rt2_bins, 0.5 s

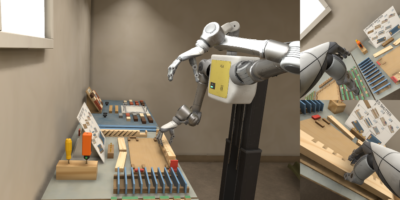R 415 -55 913, 0 -1 -100, 99 -16 0, 33, tips 15 26 134, 25 73 135, 6 76 135, -12 75 131. L 498 324 1365, 0 0 -100, -98 21 0, 104, tips 9 10 133, 25 -112 135, 6 -113 135, -11 -113 131. Base. Camera 977 1387 1475, -29 -94 -18, -96 28 6

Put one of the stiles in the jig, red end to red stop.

0 129 125 123 133 129 126 211 128 128 128 128 128 128 128 128 128 128 128 128 128 128 128 128 128 128 0 128 128 128 128 128 128 128 128 128 128 128 128 128 128 128
